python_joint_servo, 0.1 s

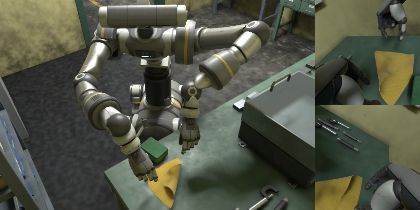R joints 118 3 -76 51 -97 59 -168, 818 125 941, -13 18 -98, 78 63 1, 19, tips 13 17 105, 13 61 105, 5 37 62, -8 33 56, -18 33 50. L joints -13 130 38 120 62 -49 100, 689 210 938, 8 -19 -98, -96 -28 -2, 19, tips 13 -17 105, 13 -61 105, 6 -36 62, -9 -34 56, -18 -33 50. Torso joints 123. Camera 1323 265 1697, -74 -16 -66, -17 98 -4
right.servo_j([2.065, 0.046, -1.320, 0.897, -1.694, 1.025, -2.940])
right.gripper.move(0.019)
right.move_thumb(0.013, 0.017, 0.105)
right.move_index(0.013, 0.061, 0.105)
right.move_middle(0.005, 0.037, 0.062)
right.move_ring(-0.008, 0.033, 0.056)
right.move_little(-0.018, 0.033, 0.050)
left.servo_j([-0.228, 2.273, 0.656, 2.103, 1.087, -0.849, 1.750])
left.gripper.move(0.019)
left.move_thumb(0.013, -0.017, 0.105)
left.move_index(0.013, -0.061, 0.105)
left.move_middle(0.006, -0.036, 0.062)
left.move_ring(-0.009, -0.034, 0.056)
left.move_little(-0.018, -0.033, 0.050)
torso.move(0.123)

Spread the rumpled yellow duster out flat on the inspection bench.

right.servo_j([2.062, 0.033, -1.316, 0.869, -1.688, 1.018, -2.960])
right.move_thumb(0.012, 0.017, 0.105)
right.move_index(0.013, 0.062, 0.105)
right.move_middle(0.006, 0.036, 0.062)
left.servo_j([-0.229, 2.273, 0.656, 2.102, 1.085, -0.848, 1.751])
left.move_thumb(0.012, -0.017, 0.105)
left.move_little(-0.017, -0.033, 0.050)
